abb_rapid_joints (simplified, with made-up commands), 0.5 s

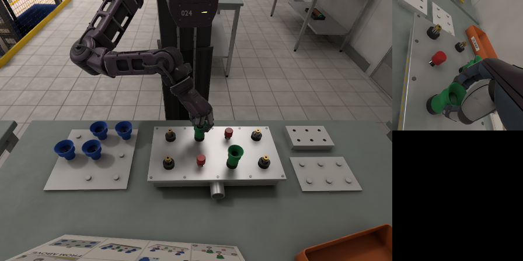R joints 48 40 -59 116 45 -66 17, 482 -51 117, 11 -2 -99, 69 72 6, 25, tips 13 21 104, 21 58 105, 5 58 106, -9 34 51, -18 34 46. Torso joints 741. Base. Camera 914 -160 583, -65 15 -74, 19 98 3
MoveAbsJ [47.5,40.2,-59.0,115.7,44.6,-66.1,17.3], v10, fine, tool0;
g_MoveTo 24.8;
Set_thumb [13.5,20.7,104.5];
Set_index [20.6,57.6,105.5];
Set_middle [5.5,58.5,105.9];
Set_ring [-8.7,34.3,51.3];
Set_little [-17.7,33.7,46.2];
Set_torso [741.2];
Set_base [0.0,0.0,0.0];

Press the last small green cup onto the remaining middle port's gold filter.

MoveAbsJ [47.5,40.1,-59.0,115.4,44.5,-65.9,17.2], v10, fine, tool0;
g_MoveTo 43.2;
Set_thumb [12.9,9.2,104.7];
Set_index [20.8,69.5,105.5];
Set_middle [4.5,70.1,105.9];
Set_ring [-8.6,35.2,50.7];
Set_little [-18.0,33.7,46.1];
Set_base [-0.1,-0.1,0.0];
